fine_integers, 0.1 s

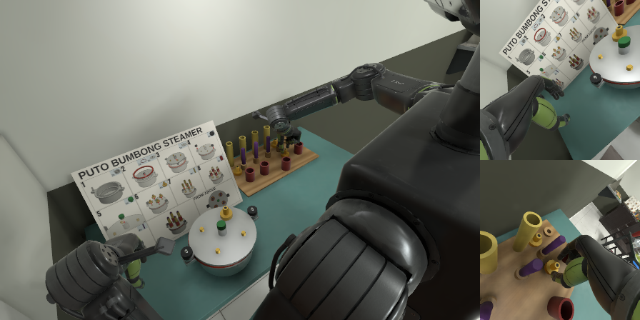R 530 -308 870, -1 0 -100, 19 -98 -1, 15, tips 15 26 125, 16 69 125, 6 43 74, -10 40 66, -21 39 59. L 369 368 972, 0 0 -100, -93 36 0, 41, tips 15 -19 124, 23 -75 125, 6 -75 125, -10 -40 66, -22 -39 60. Base. Camera 11 356 1470, 61 -49 -62, -66 -75 -6
53025,-30840,86982,-31230,-2968,88,1538,1527,2571,12454,1562,6879,12549,627,4339,7419,-992,4022,6586,-2111,3910,5940,36879,36835,97232,-17824,25839,16,4056,1511,-1930,12403,2344,-7474,12532,648,-7499,12504,-969,-4000,6647,-2154,-3944,6004,0,0,0

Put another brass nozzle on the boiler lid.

52998,-30966,86255,-31237,-2966,69,1562,1540,2542,12460,1552,6886,12551,620,4358,7468,-991,4020,6563,-2107,3908,5869,36882,36831,97233,-17824,25837,19,4079,1522,-1914,12414,2340,-7387,12484,602,-7503,12515,-972,-4046,6614,-2144,-3890,5969,-2,8,4
